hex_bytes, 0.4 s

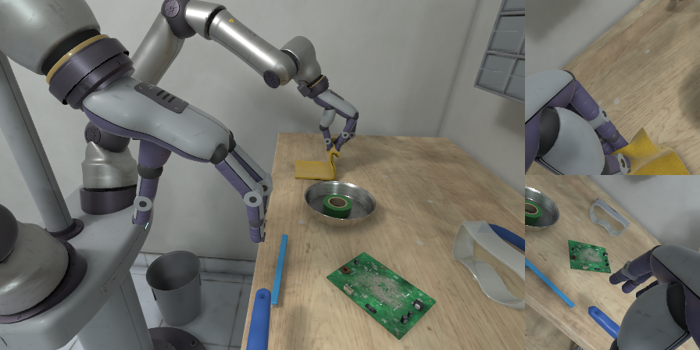R -70 184 255, -1 100 0, 100 1 2, 106, tips 16 -12 136, 28 115 137, 6 116 138, -18 116 134. L 197 287 698, 1 100 1, -99 1 10, 2, tips 16 -33 137, 22 -51 137, 6 -51 137, -12 -53 134. Camera 372, 0 47 88, 100 0 0

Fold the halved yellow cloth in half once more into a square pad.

8007FF800800800800000800800800800800800800800800800800800801A0E927800800800FFF800800800800800800800800800800800800
